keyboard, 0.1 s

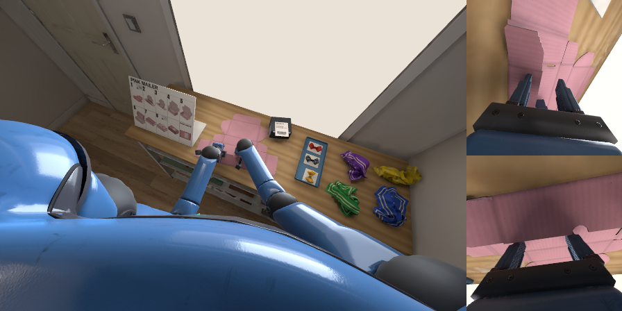R 70 865 467, 8 94 33, -97 0 23, 80. L -69 831 471, 14 83 54, 20 -56 81, 49. Camera 883, 0 88 47, 100 0 0

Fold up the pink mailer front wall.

L> f1
